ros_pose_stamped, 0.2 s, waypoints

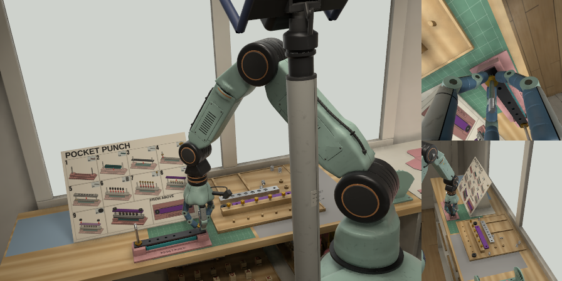R 409 247 57, 1 2 -100, -34 94 1, 16, tips 0 -15 146, 13 8 146, -15 9 146. Base. Camera -601 646 787, 84 -38 -38, -44 -90 -7
pose: {position: {x: 0.4092, y: 0.2469, z: 0.0575}, orientation: {x: -0.171, y: 0.985, z: 0.007, w: 0.007}}
gripper: {position: 0.0160}
thumb: {thumb_x: 0.0000, thumb_y: -0.0151, thumb_z: 0.1458}
index: {index_x: 0.0131, index_y: 0.0076, index_z: 0.1459}
middle: {middle_x: -0.0154, middle_y: 0.0088, middle_z: 0.1465}
base: {forward: 0.0000, left: 0.0000, turn_left: 0.000}

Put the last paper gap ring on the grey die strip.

pose: {position: {x: 0.4093, y: 0.2469, z: 0.0504}, orientation: {x: -0.172, y: 0.985, z: 0.008, w: 0.008}}
gripper: {position: 0.0014}
thumb: {thumb_x: 0.0000, thumb_y: -0.0089, thumb_z: 0.1429}
index: {index_x: 0.0051, index_y: 0.0035, index_z: 0.1417}
middle: {middle_x: -0.0064, middle_y: 0.0039, middle_z: 0.1420}
base: {forward: 0.0001, left: -0.0002, turn_left: 0.000}
